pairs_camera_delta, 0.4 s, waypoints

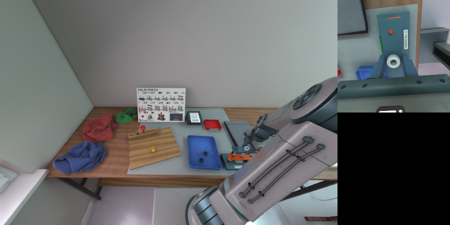R 451 214 654, 0 74 67, -2 67 -74, 36. Base. Head 0 42. Camera 1553, 0 -74 -67

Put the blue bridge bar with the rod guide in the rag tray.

position x=-131 y=-61 z=+55 rotation rx=-0.1 ry=-0.1 rz=-0.1 grip=-36 | base forward=+0 left=+0 turn_left=+0.0
